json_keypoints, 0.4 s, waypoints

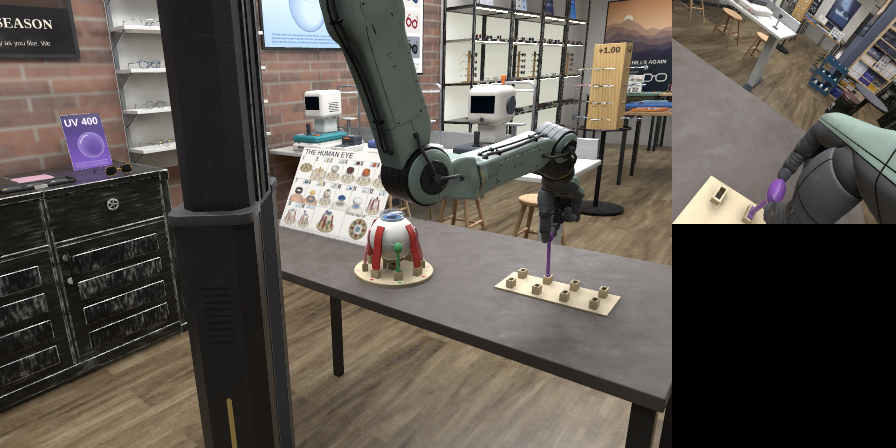R 546 349 937, -4 3 -100, 65 76 0, 17, tips 19 29 149, 21 78 151, 8 52 90, -13 48 80. Base. Camera 89 -781 1314, -4 96 -29, 100 3 -4
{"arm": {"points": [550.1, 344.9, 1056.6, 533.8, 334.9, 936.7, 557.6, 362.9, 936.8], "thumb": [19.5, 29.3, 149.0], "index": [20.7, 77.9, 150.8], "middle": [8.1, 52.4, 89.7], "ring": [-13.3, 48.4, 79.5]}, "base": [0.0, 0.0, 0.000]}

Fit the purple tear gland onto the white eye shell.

{"arm": {"points": [550.1, 342.4, 1064.6, 539.2, 339.2, 944.7, 552.4, 354.7, 944.8], "thumb": [20.6, 47.0, 144.6], "index": [22.7, 61.7, 146.0], "middle": [8.1, 52.3, 83.3], "ring": [-13.3, 48.5, 73.5]}, "base": [0.3, 0.0, -0.001]}
